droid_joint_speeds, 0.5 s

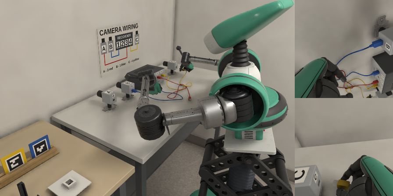R joints -13 73 24 100 21 -91 140, 433 -685 54, 52 -39 -76, -59 -81 2, 5, tips 15 33 124, 16 60 125, 6 44 64, -10 42 57, -22 41 52. L joints 85 26 -76 101 94 -50 164, 479 -167 135, 9 -100 -2, 6 -1 100, 15, tips 15 -26 124, 15 -68 125, 6 -43 74, -10 -40 66, -22 -40 60. Torso joints 205. Base. Camera 97 966 612, 31 -85 -43, -94 -35 0

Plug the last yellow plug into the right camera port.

[-0.32, -0.17, 0.30, 0.10, -0.30, 0.42, -0.45, 1.00, 0.001, 0.002, 0.000, 0.001, -0.002, 0.000, 0.000, 0.000, 0.000, 0.000, 0.000, 0.000, 0.000, 0.000, 0.000, -0.01, 0.00, 0.00, -0.01, 0.00, 0.00, -0.01, 0.85, 0.000, 0.000, 0.000, 0.000, 0.000, 0.000, 0.000, 0.000, 0.000, 0.000, 0.000, 0.000, 0.000, 0.000, 0.000, 0.002, 0.000, 0.000, 0.000]
